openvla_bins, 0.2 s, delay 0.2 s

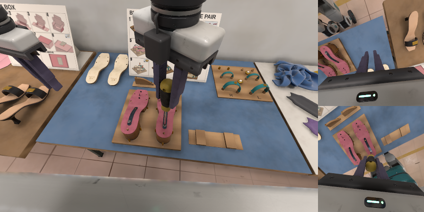R 20 -20 300, -1 58 81, 73 56 -39, 33. L -343 -68 398, 0 57 82, -95 -25 17, 19. Head 3 55. Camera 467, 0 -58 -82

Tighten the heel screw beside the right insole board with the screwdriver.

129 128 128 128 153 164 0 128 128 128 128 128 128 38 128 128
